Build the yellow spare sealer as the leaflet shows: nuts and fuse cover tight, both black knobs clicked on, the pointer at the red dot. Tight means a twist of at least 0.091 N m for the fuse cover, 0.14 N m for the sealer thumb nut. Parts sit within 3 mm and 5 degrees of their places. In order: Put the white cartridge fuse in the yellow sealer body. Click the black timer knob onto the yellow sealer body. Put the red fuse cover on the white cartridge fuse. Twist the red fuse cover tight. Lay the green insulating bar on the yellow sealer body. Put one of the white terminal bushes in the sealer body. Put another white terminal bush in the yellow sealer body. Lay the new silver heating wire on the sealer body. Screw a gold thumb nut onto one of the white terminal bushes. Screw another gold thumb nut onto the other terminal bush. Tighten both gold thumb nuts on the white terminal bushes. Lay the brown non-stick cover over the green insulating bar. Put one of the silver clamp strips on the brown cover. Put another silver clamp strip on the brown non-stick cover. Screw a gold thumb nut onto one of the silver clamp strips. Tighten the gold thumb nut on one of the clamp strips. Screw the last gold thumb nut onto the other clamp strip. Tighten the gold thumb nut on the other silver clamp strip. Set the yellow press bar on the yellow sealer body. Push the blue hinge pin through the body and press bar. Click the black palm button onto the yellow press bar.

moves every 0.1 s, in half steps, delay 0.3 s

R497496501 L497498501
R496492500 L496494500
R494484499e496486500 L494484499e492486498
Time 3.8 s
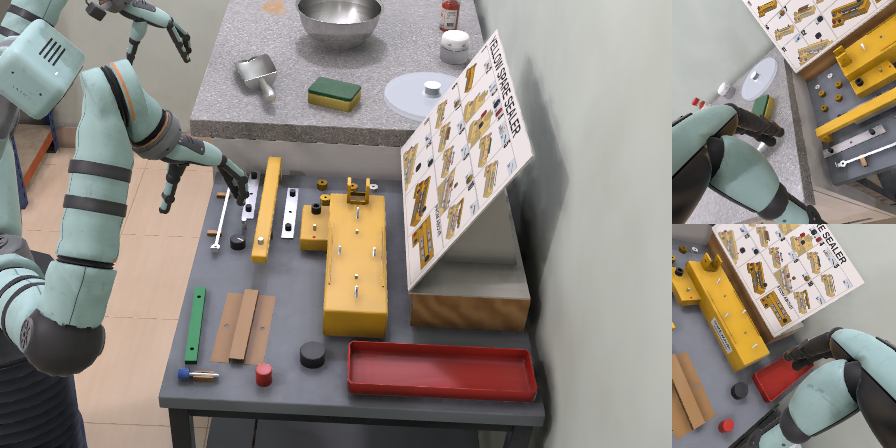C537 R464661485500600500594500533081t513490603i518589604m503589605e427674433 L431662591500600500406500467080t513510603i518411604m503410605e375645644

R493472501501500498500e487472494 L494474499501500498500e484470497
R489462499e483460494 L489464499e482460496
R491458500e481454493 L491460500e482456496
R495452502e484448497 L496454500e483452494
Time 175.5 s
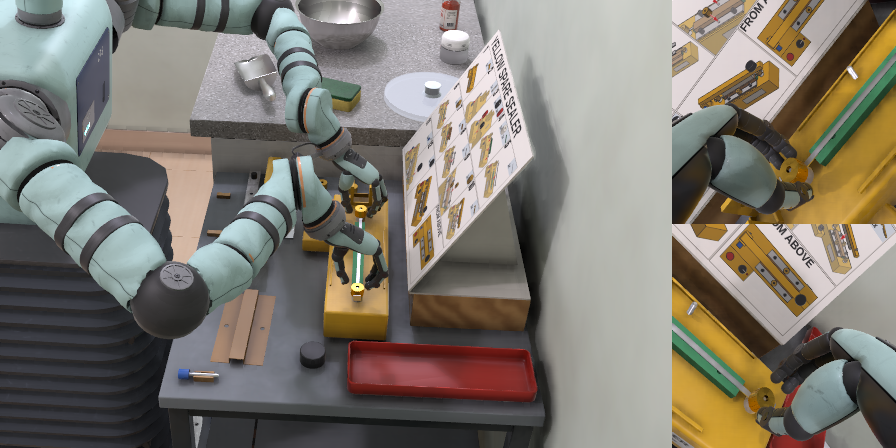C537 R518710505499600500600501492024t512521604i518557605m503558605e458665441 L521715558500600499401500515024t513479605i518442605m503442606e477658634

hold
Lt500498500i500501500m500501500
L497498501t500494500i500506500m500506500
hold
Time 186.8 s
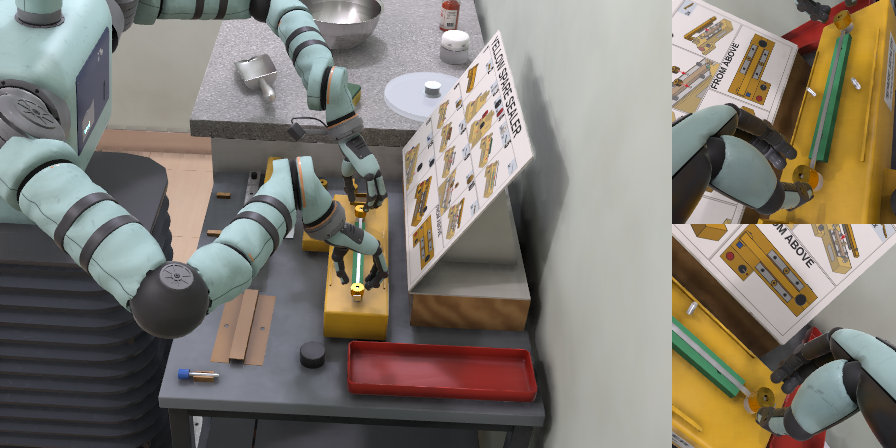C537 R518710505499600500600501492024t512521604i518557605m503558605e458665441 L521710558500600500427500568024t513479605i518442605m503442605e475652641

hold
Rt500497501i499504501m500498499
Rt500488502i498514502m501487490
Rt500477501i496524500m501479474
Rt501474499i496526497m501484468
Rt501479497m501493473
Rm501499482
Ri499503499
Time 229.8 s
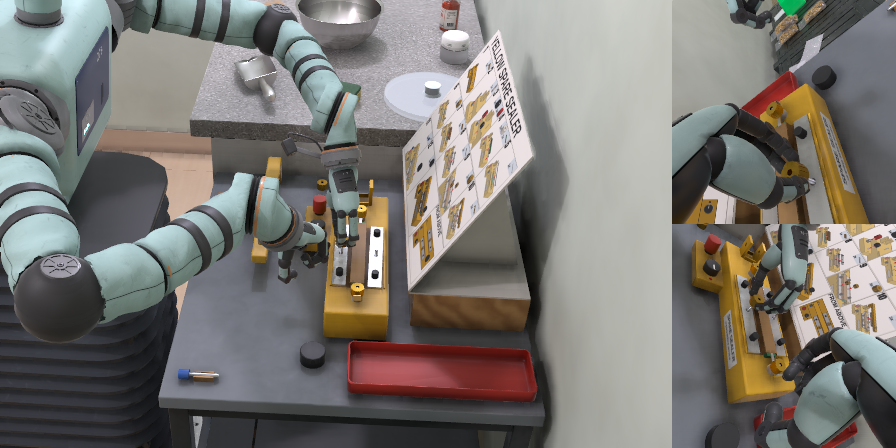C537 R498697492501600500574499567014t514520591i515558592m506536562e435645419 L512710532499600501470499595013t513473605i518448605m503447606e479661622

hold
hold
L498496504
hold
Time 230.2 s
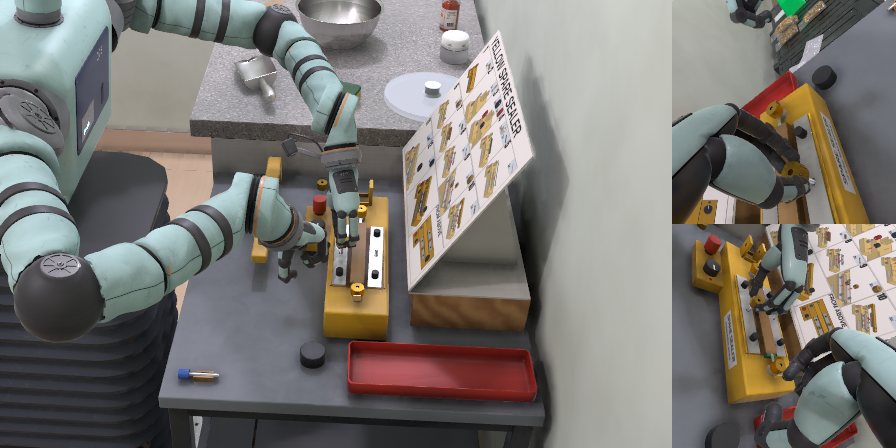C537 R498697493501600500574499567014t514520591i515558592m506536562e435645419 L512710532500600500470500595013t513474605i518448606m503447605e479661622

L498496504
hold
hold
hold
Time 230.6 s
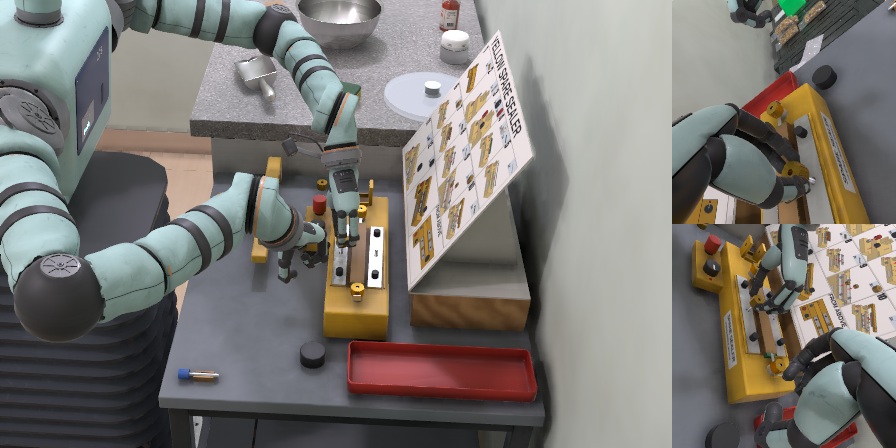C537 R498697493501600500574499567014t514520591i515558592m506536562e435645419 L512710532500600500470500595013t513474605i518448605m503447605e479661622

L497500501
L497504501
L497506501
L499506502
L498506504
L496508503
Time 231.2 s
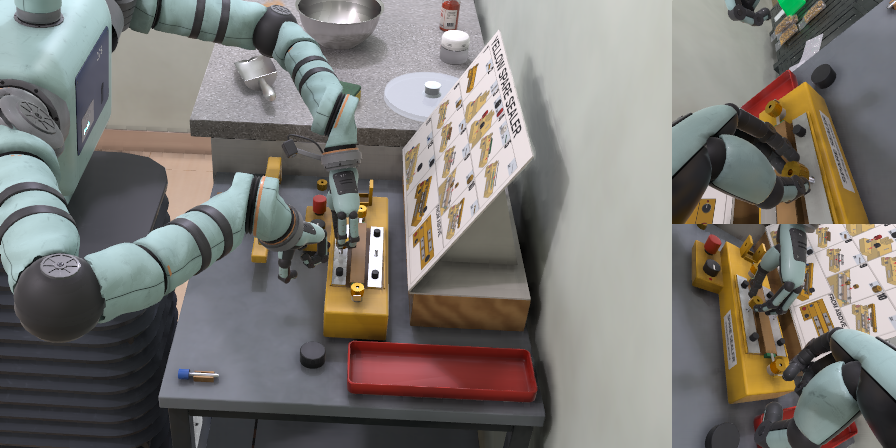C537 R498697493501600500574499567014t514520591i515558592m506536562e435645419 L512711532500600500470500595013t513474605i518448605m503447605e479661622

L496508503
L497506501
L497502501
hold
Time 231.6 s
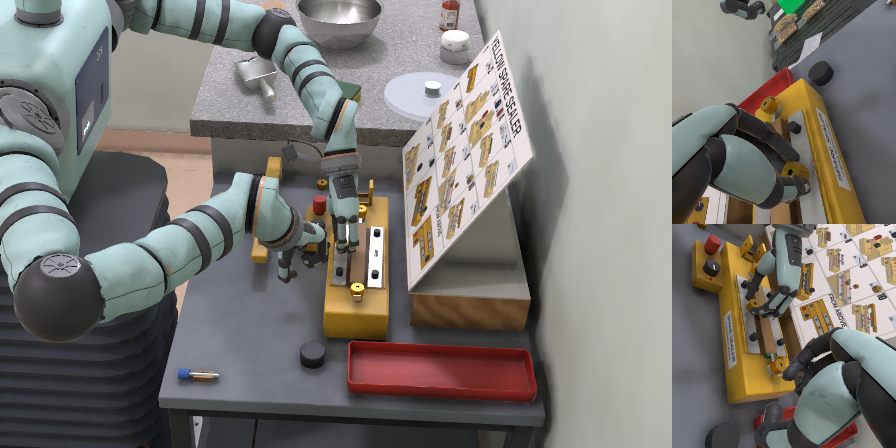C537 R498697493501600500574499567014t514520591i515558592m506536562e435645419 L512713532500600500470500595013t513474605i518448605m503447605e479663622

L498498504
hold
Lt500494498i499503499m500503499
Lt500498500i500501500m500501500
Lt500501500i500499500m500499500
Lt500502500i500499500m500499500
Lt500502500i500498500m500498500
Lt500503500i500498500m500498500
Lt500503500i500497500m500497500
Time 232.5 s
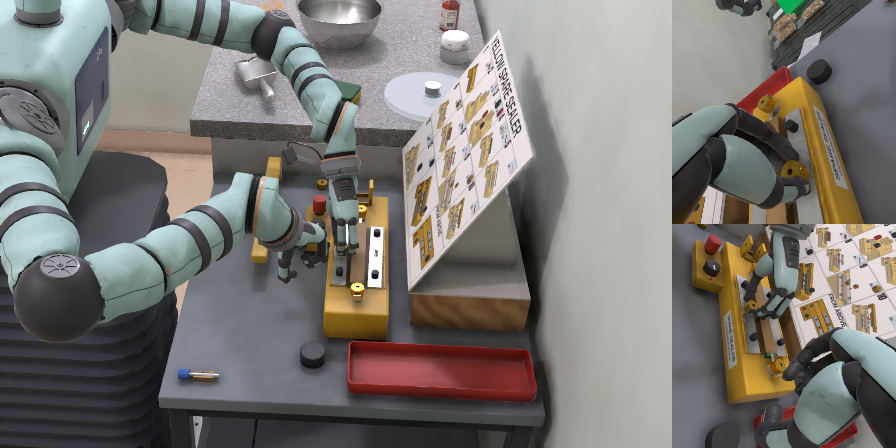C537 R498697493501600500574499567014t514520591i515558592m506536562e435645419 L512714532500600500470500595016t513475605i518446605m503446606e479663622

hold
Li500499500
hold
L494496499
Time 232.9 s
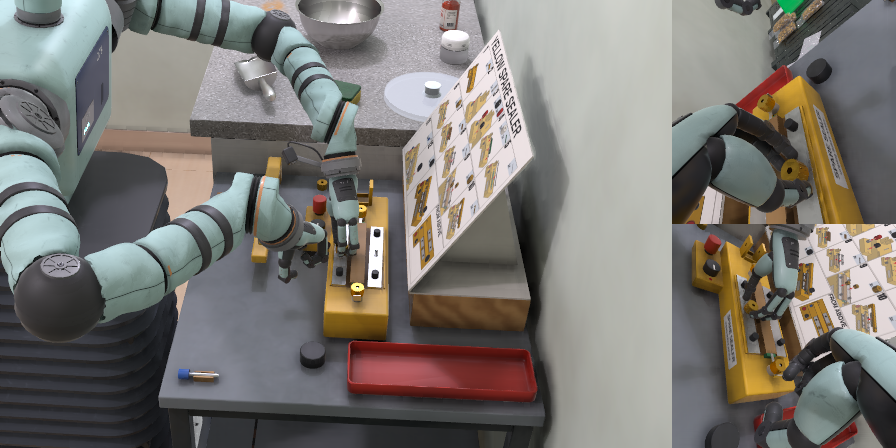C537 R498697493501600500574499567014t514520591i515558592m506536562e435645419 L512714532500600500470500595022t513478605i518443605m503443606e479663622

L476496495
L466494488
L491494487
L523496493
L543498507
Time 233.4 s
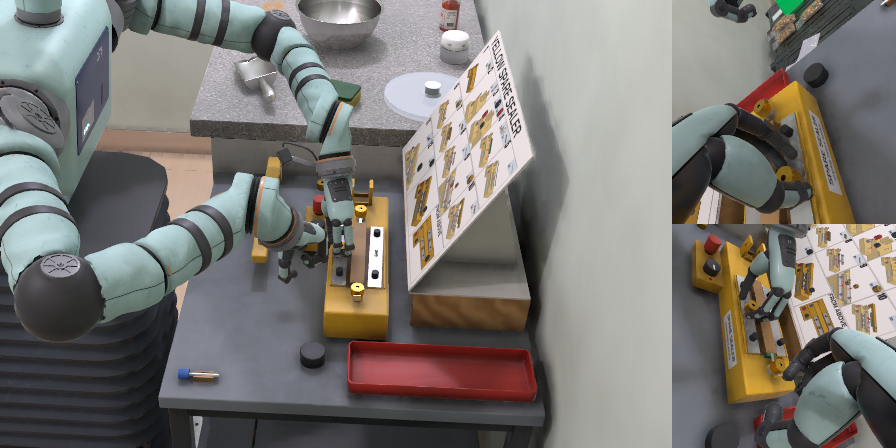C537 R498697493501600500574499567014t514520591i515558592m506536562e435645419 L509714531500600500470500595023t513478605i518443605m503443606e479663622

L545498521
L523496531t496496499
L493496534
L465496519t499499500
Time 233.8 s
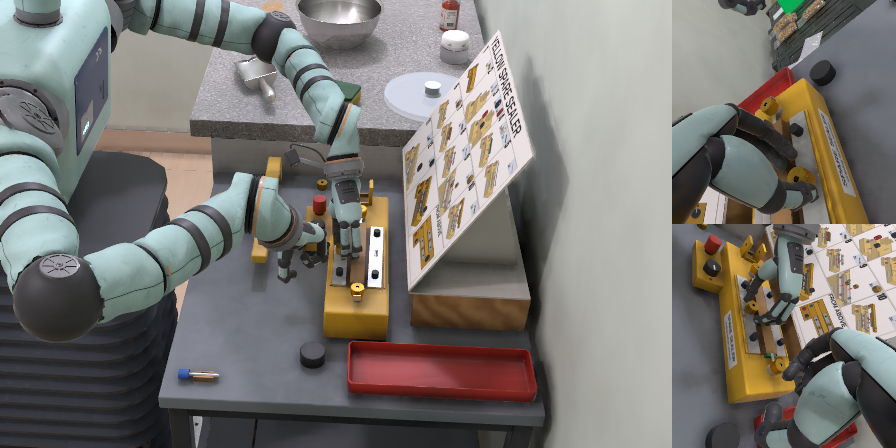C537 R497697493501600500574499567014t514520591i515558592m506536562e435645419 L514714531499600500470499595027t516482605i518443605m503443606e479663620

R496496503 L449498496
L449500476i500507499
L465498470i500509499m501504499
L498496477i500503500m501506498
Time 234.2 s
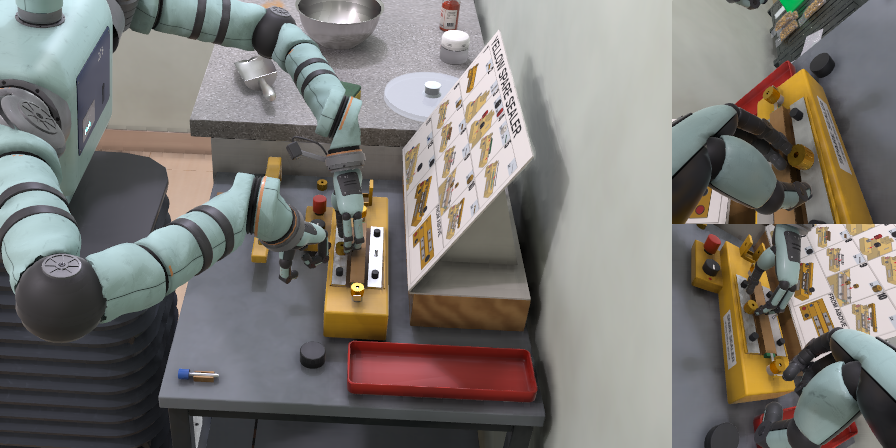C537 R498697493501600500574499567014t514520591i515558592m506536562e435645419 L513714535500600500470500595026t512478605i517436606m503442606e478663624

L529498489i500500499m501502499
L546498506i500499500
L545498521
L524498533t496497499
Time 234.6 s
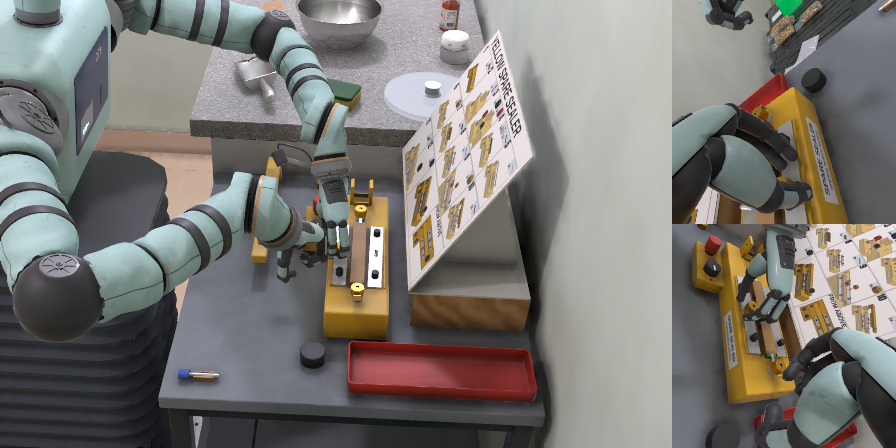C537 R497697493501600500574499567014t514520591i515558592m506536562e435645419 L509714530500600500470500595022t512478605i518444605m503443605e479663621

L495498535t498497499
L465496519
L449496496
L449498476
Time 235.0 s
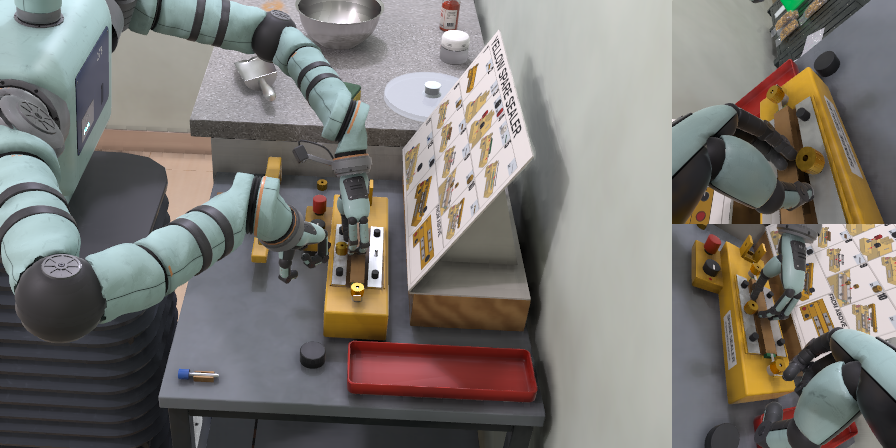C537 R498698493501600500574499567014t514520591i515558592m506536562e435645419 L516714534499600500470500595022t513479605i518443605m504444605e479663621

L464496470i501509498e506498478
L496496476i500503499m500506499e508496473
L529498489t500501500m500502500e506498474
L546498506i500499500
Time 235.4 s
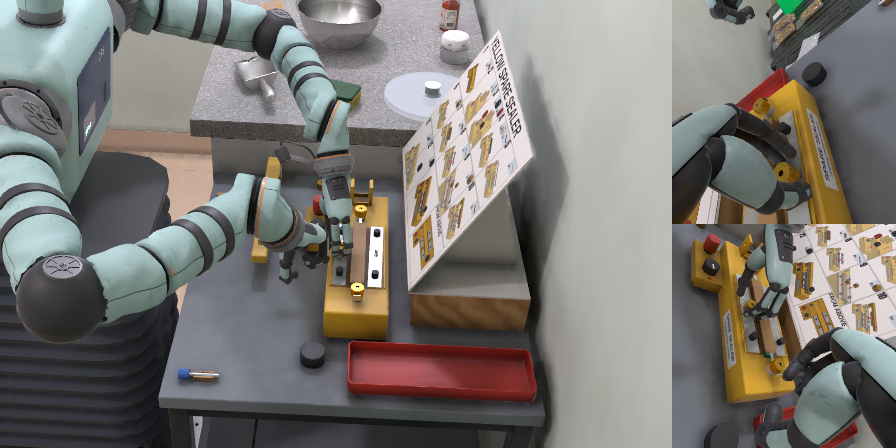C537 R498698492501600500574499567014t514520591i515558592m506536562e435645419 L508714532500600500470500595024t512478604i518442606m504441606e478663624

L545496521i500499501m500499500
L522498533t496497500
L493498534
L465496519t500499500
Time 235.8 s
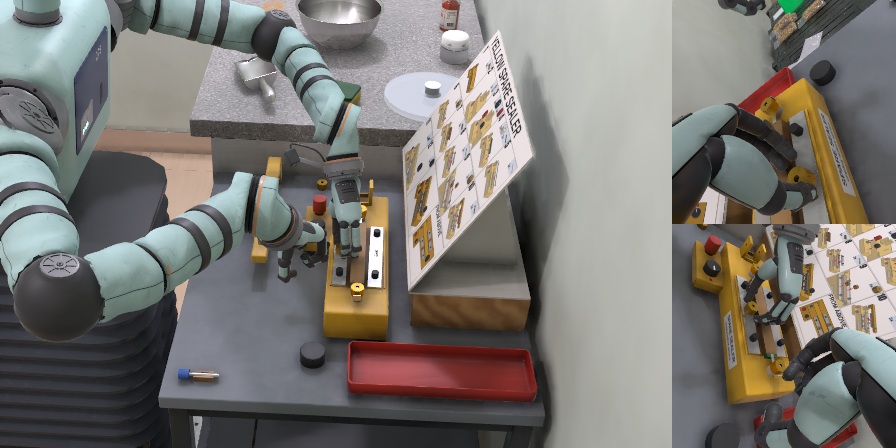C537 R498697493501600500574499567014t514520591i515558592m506536562e435645419 L514714531499600500470499595025t515482605i518444605m504444605e479662620

L449496496
L449498476500502500500i501507499
L464498470i501510498
L498496477i500503499m501506499
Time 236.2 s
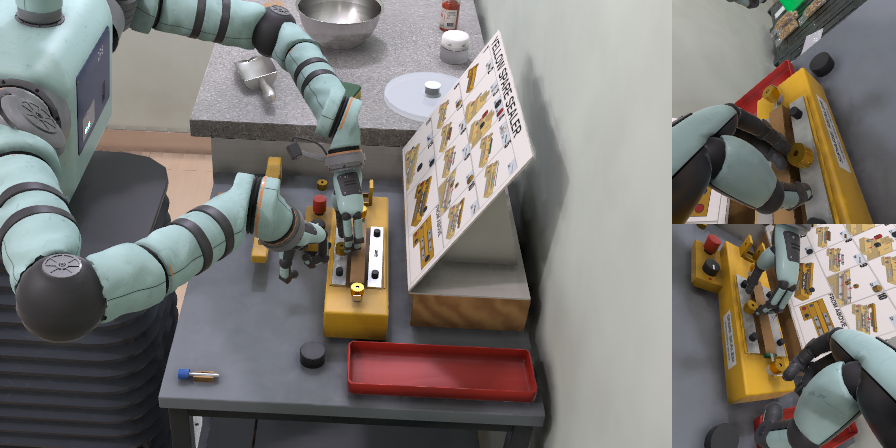C537 R498698493501600500574499567014t514520591i515558592m506536562e435645419 L513714535500600500470500595027t512478605i517435607m503443605e478662625

L529496489
L546498506i500499500m500501500
L546498520
L523498531
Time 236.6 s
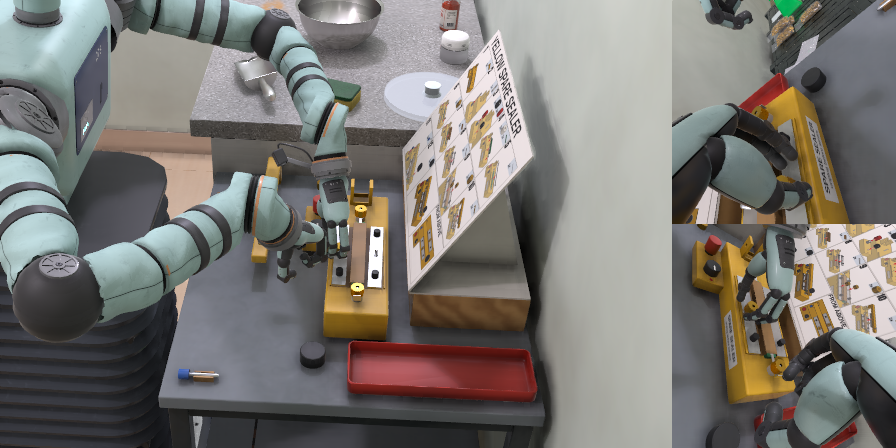C537 R497697493501600500574499567014t514520591i515558592m506536562e435645419 L509714530500600500470500596022t513478605i518444605m504443605e479663622

L493498534
L464496521
L448496498
L449498476
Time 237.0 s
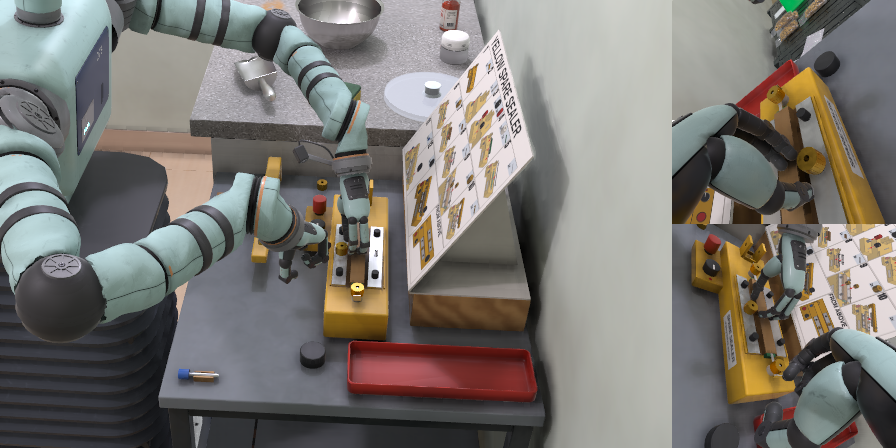C537 R498698493501600500574499567014t514520591i515558592m506536562e435645419 L516714534500600500470500596023t513479605i518444605m503444605e479663621

L464498470i500510499
L496496476i500503500m501506498
L529496489m500502499
L547498504i500499500
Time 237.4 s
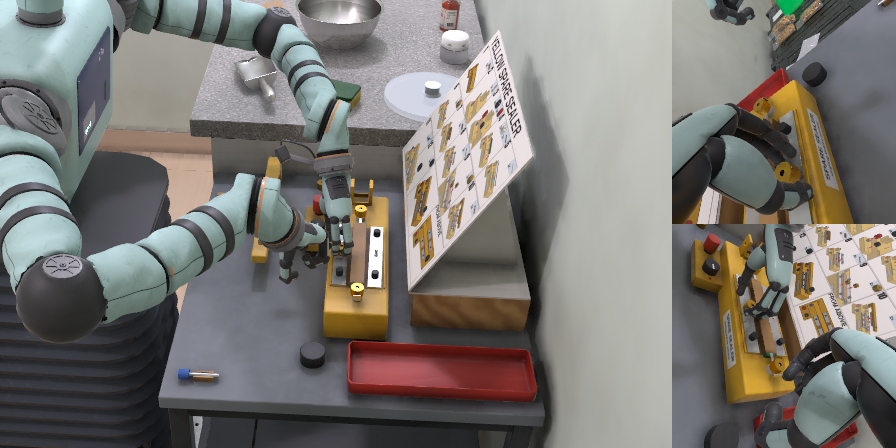C537 R498698492501600500574499567014t514520591i515558592m506536562e435645419 L508714532500600500470500595025t513479605i518442605m503440606e478663624

L546498520m500499500
L524498533
L493498534
L463498518
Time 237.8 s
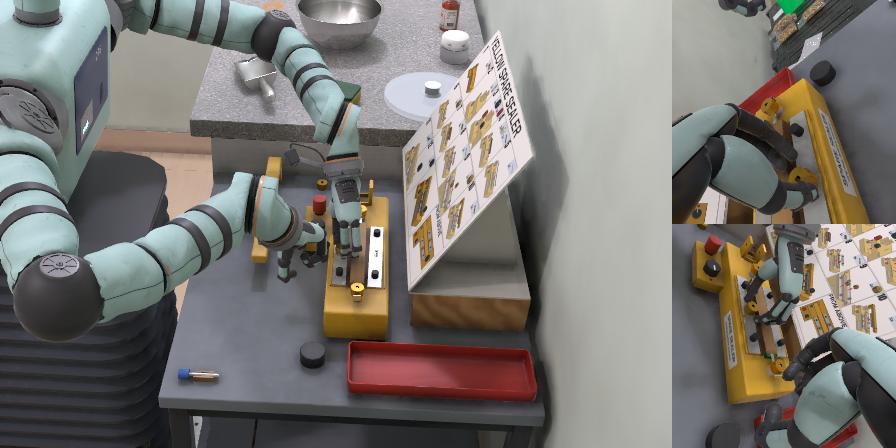C537 R498697493501600500574499567014t514520591i515558592m506536562e435645419 L514714531500600500471500596025t516482605i518444605m503444605e479663620

L448496498
L448498478
L461498470i501510499m501503500
L477496483i500504500m501507499
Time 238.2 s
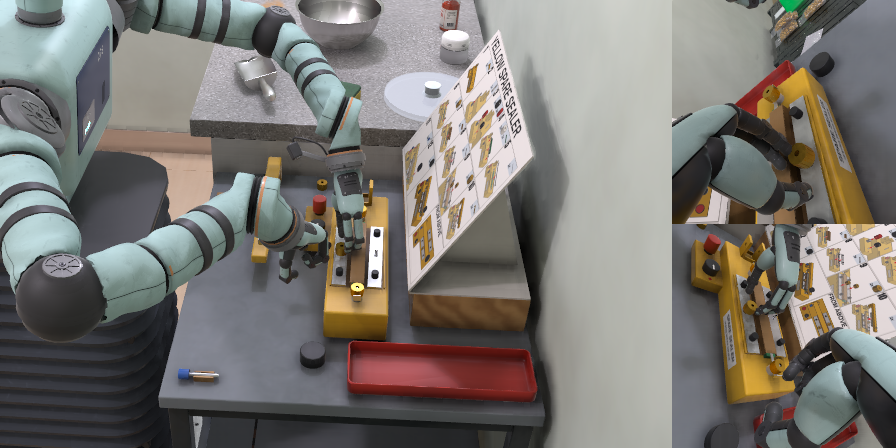C537 R498698493501600500574499567014t514520591i515558592m506536562e435645419 L513714535500600500470500595027t513479605i517435606m503443605e478663625

L491496496i500501500m500503500
Li500499500m500501500
Lm500499500
hold
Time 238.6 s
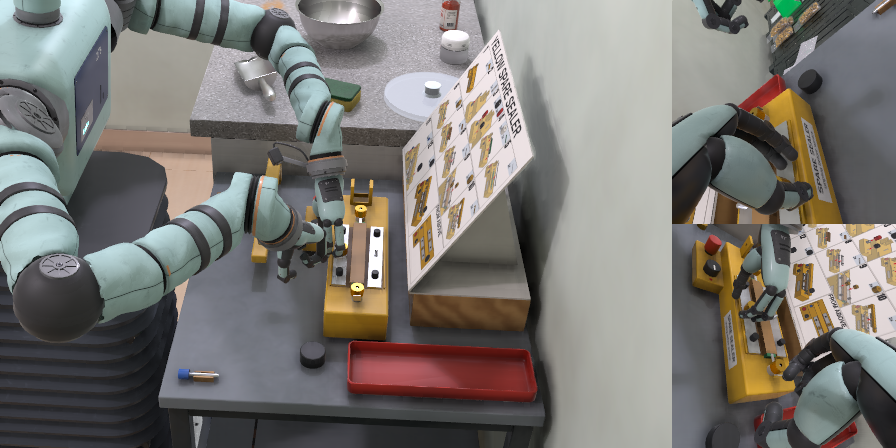C537 R497697493501600500574499567014t514520591i515558592m506536562e435645419 L506714531500600500470500596022t513479605i518444605m503443605e478663623

hold
L510496498
L528496491
L541496497
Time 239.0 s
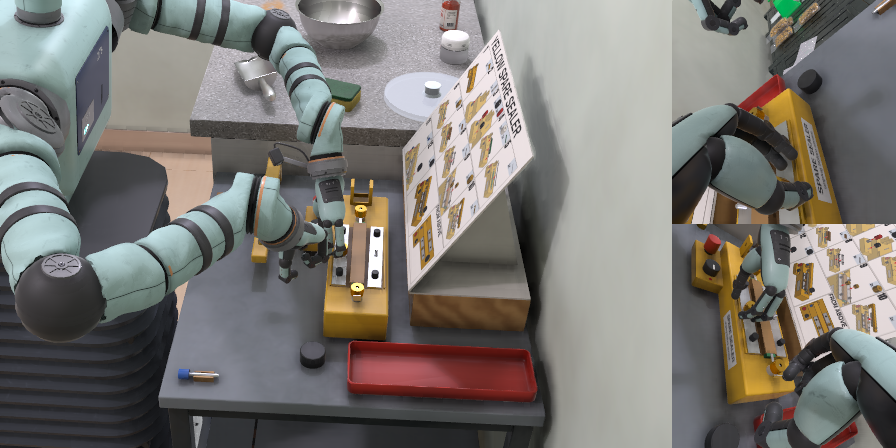C537 R498697493501600500574499567014t514520591i515558592m506536562e435645419 L507714531500600500470500596022t513478605i518444605m503443605e478663623

L548498511
L536498528
L509498537t495494499
L478498527t498497499
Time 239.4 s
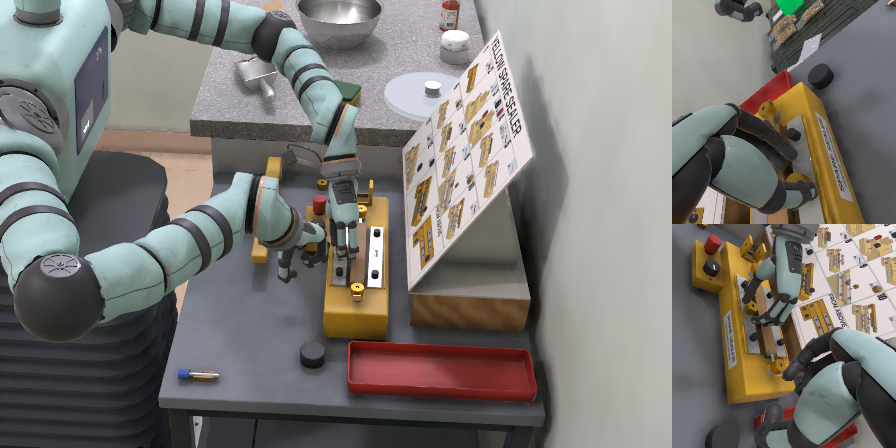C537 R498697493501600500574499567014t514520591i515558592m506536562e435645419 L513714530500600500471500596026t517482605i518443605m503443605e479663619

L455496507t500499500
L449496487
L457496473500500500500i501508499
L482496472i500505499m501505499
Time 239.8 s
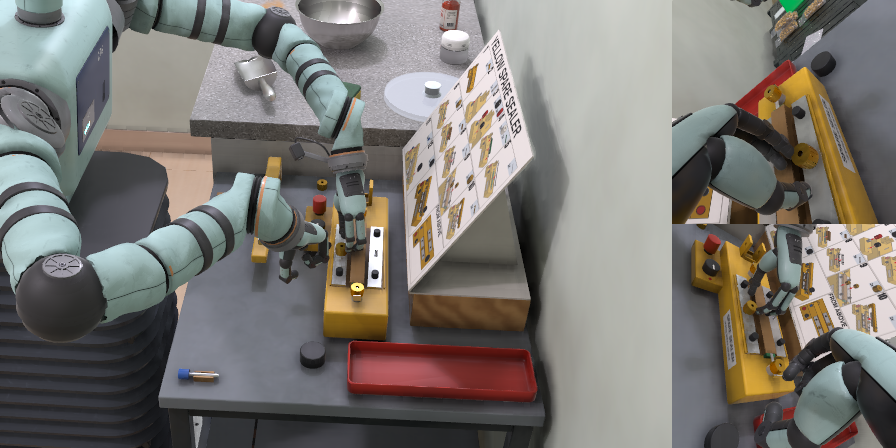C537 R498698493501600500574499567014t514520591i515558592m506536562e435645419 L514714535500600500470500595025t512478604i517438606m503443605e478663624

L514496480i500501500
L537498496
L549498514
L537496529
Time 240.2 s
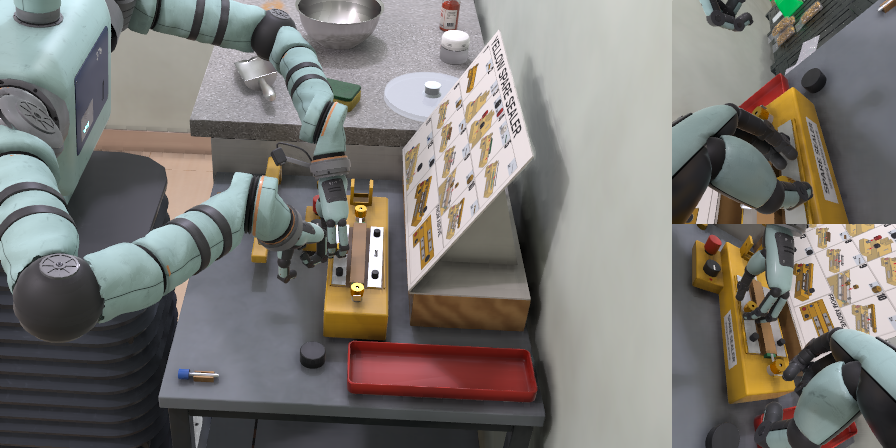C537 R497697493501600500574499567014t514520591i515558592m506536562e435645419 L509714530500600500470500595022t513478605i518444605m503443605e479663622

L512498536t494495499
L478498527
L455496507t499499500
L449496487
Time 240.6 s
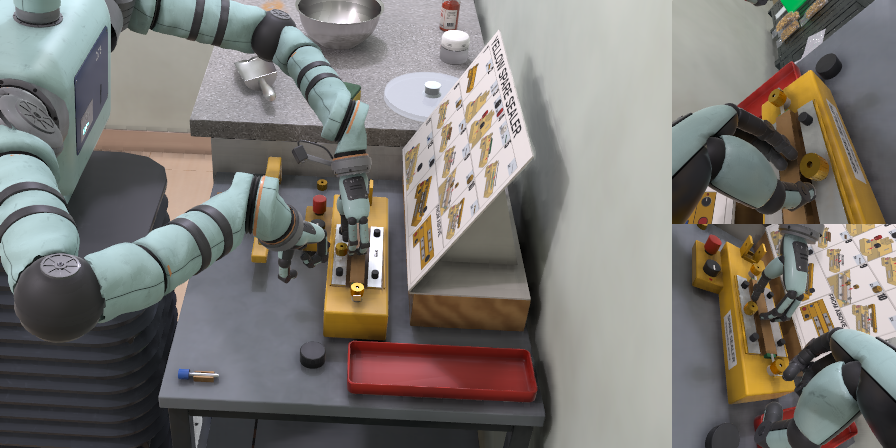C537 R498697493501600500574499567014t514520591i515558592m506536562e435645419 L517714533500600500470500595023t514479605i518443605m504443605e479663620

L456498472t501500500i501508499
L481498471i500506499
L516496481i500501500
L539498496
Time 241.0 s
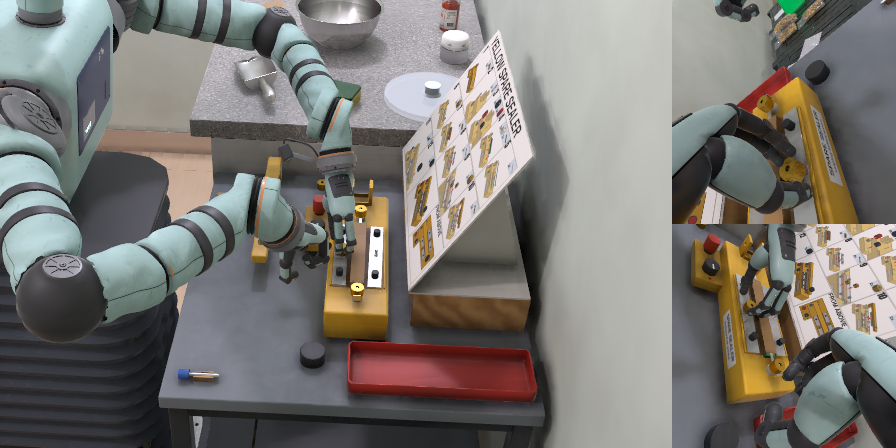C537 R498698492501600500574499567014t514520591i515558592m506536562e435645419 L509714533500600500470500595025t512478605i518441606m503439607e478663625

L549498514
L536496528t496499500
L512498536t494495499
L478498527t498498500
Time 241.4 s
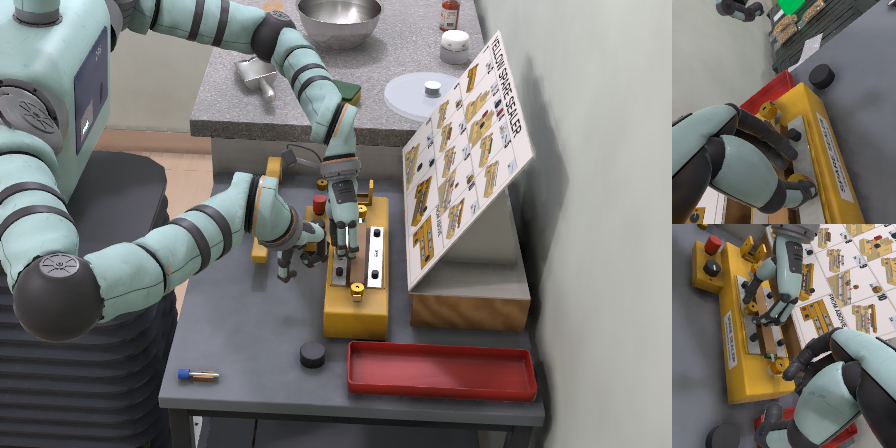C537 R497697493501600500574499567014t514520591i515558592m506536562e435645419 L513714530500600500470500595025t518481605i518444606m504443605e479663620

L453496506
L447496486
L456498472i501508499
L481498471i500505499
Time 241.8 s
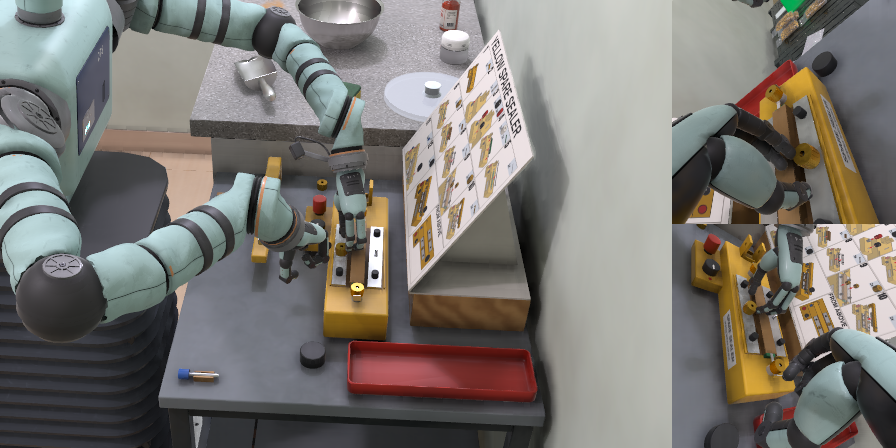C537 R498698493501600500574499567014t514520591i515558592m506536562e435645419 L514714535501600500470500595024t512478605i517438606m504443605e478663624

L516498481i500501500
L541498497
L550498515i500499500
L536498528
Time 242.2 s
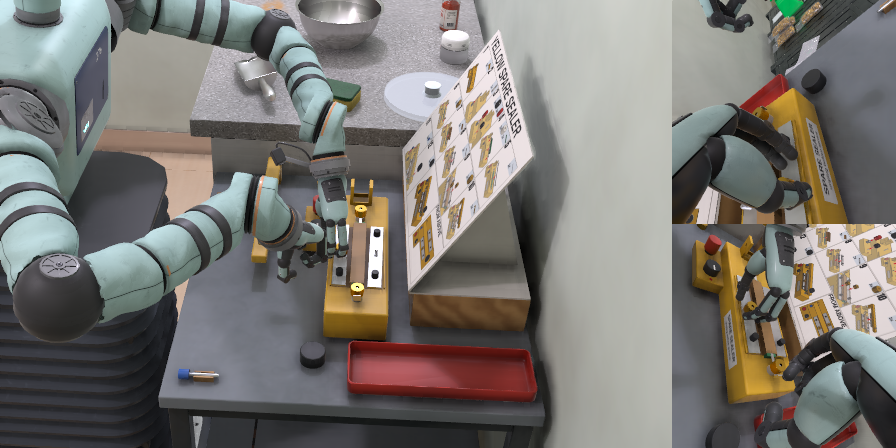C537 R497697493501600500574499567014t514520591i515558592m506536562e435645419 L508713530500600500470500595022t512478605i518444605m504443606e479663622

L510500536t495495499
L478498527t499498499
L455496507e497494521
L450498485
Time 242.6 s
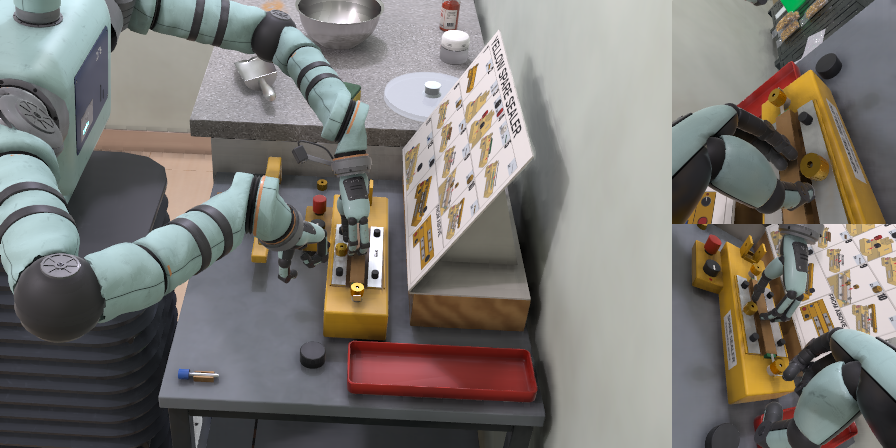C537 R498697493501600500574499567014t514520591i515558592m506536562e435645419 L517714533500600500470500595023t513479605i518443606m504443605e479663620

L456498471t500501500i501508499
L481496471i500506499
L515496483i500502499
L538498498i499500500
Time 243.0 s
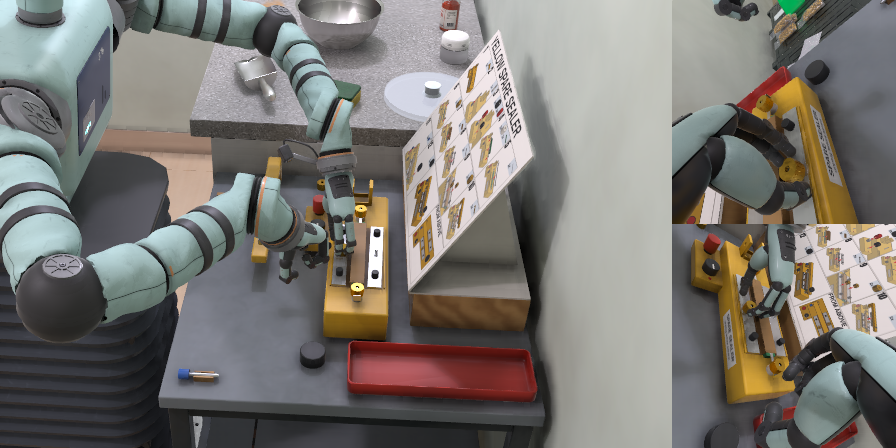C537 R498698492501600500574499567014t514520591i515558592m506536562e435645419 L509714533500600500470500595025t512478604i518441606m503439606e478662624

L549498514i500499500
L536496528t497498500
L510498536
L480498528
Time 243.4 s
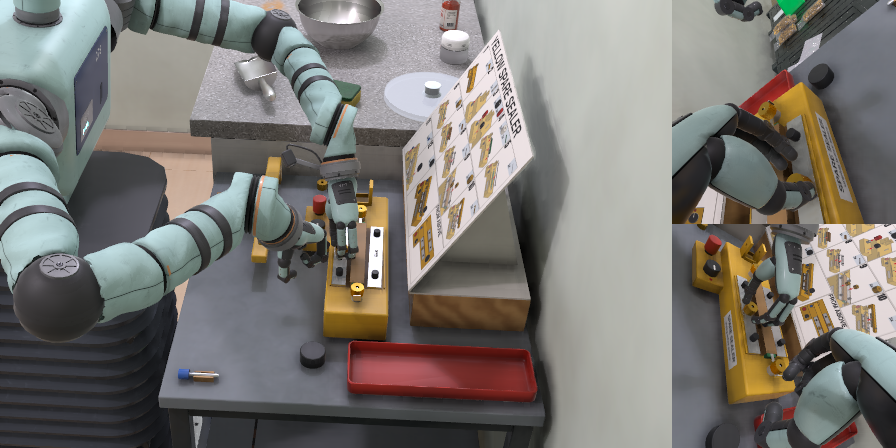C537 R497697493501600500574499567014t514520591i515558592m506536562e435645419 L513714530500600500470500595026t517482605i518444605m504443605e479662620

L455496507
L449496487
L456498472i501508499
L481498471
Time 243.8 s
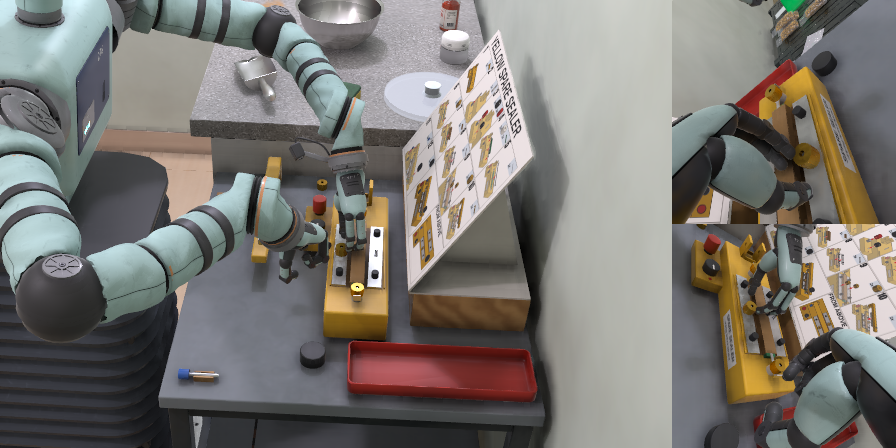C537 R498698493501600500574499567014t514520591i515558592m506536562e435645419 L514714535501600500470500595025t513478605i517439606m504443605e479662624

L514496480i500501500
L538498498
L549498514
L536498528
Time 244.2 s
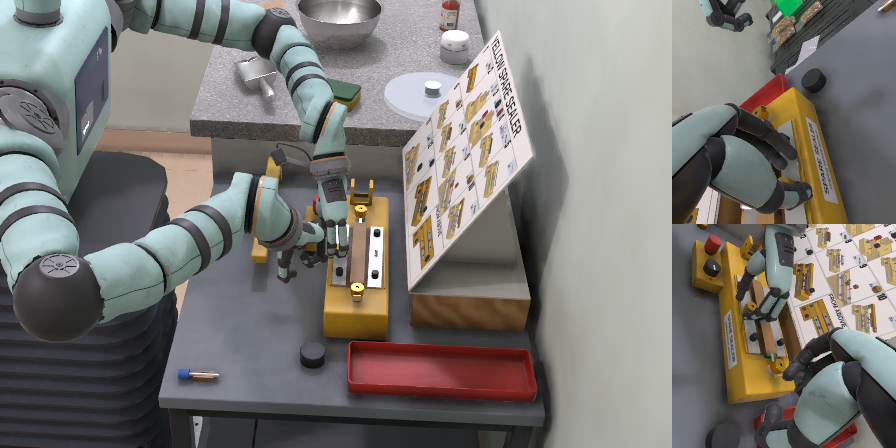C537 R497697493501600500574499567014t514520591i515558592m506536562e435645419 L508714530500600500470500595022t512478605i518444605m504443606e479662622

L510500536t495496499
L481498526t499498499
L455494507
L449496487
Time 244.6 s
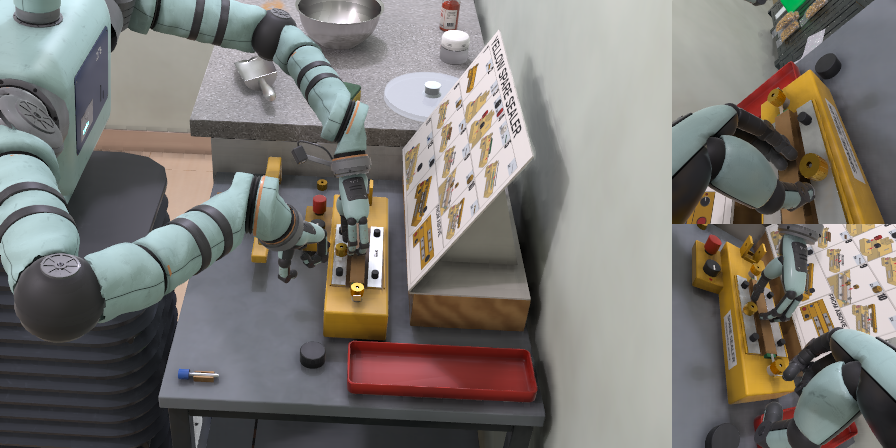C537 R498697493501600500574499567014t514520591i515558592m506536562e435645419 L516714533500600500470500595023t513479605i518444605m504443605e479662620

L456498472
L470500475i500505499
L487498490i500501500
hold
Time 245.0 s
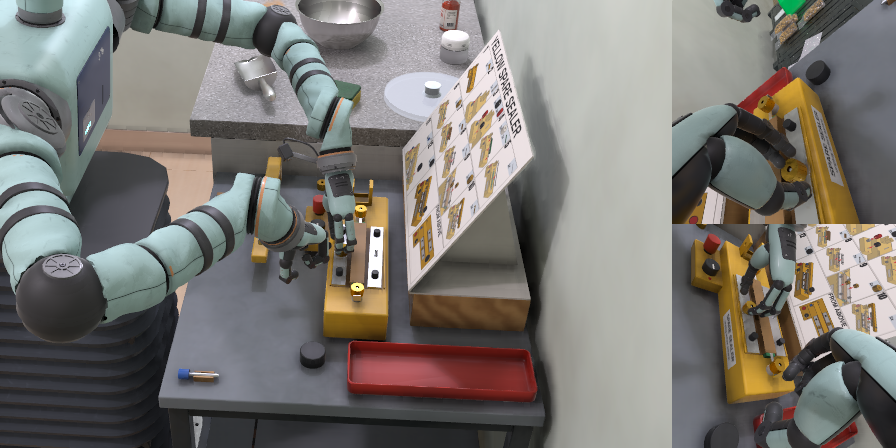C537 R498697493501600500574499567014t514520591i515558592m506536562e435645419 L510713533501600500470501595024t512478604i518441606m503440606e478662625

L499498502
hold
L508496497
L524496491
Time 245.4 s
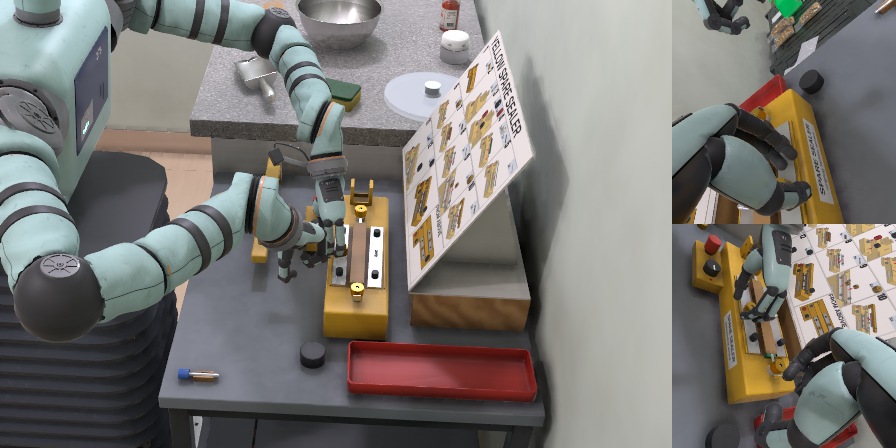C537 R498697493501600500574499567014t514520591i515558592m506536562e435645419 L507714530500600500470500595022t512478604i518443605m504443605e479663622

L540496499499500502500
L549496514
L537498529t496499500
L508504539501500498500
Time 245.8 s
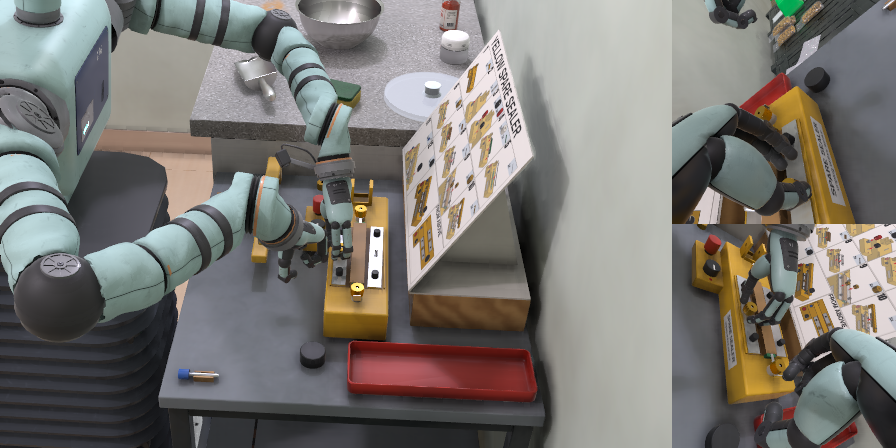C537 R498697493501600500574499567014t514520591i515558592m506536562e435645419 L511714529500600500470500595022t513478604i518443605m504443605e479662620

L477500529
L455496507
L448496484
L455498470i501508499
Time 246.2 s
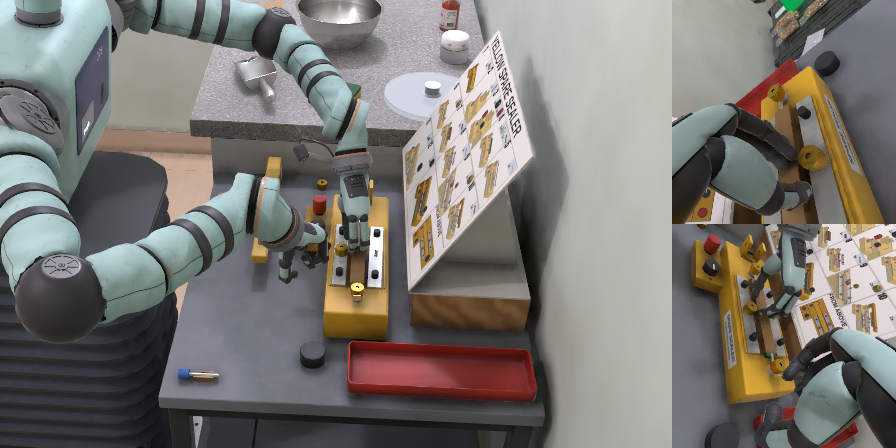C537 R498698493501600500574499567014t514520591i515558592m506536562e435645419 L516714535499600500470500595022t512478604i518443605m504443605e479662622

L475500468i500507499
L512498479i500502499
L539498496i500499500
L551498513
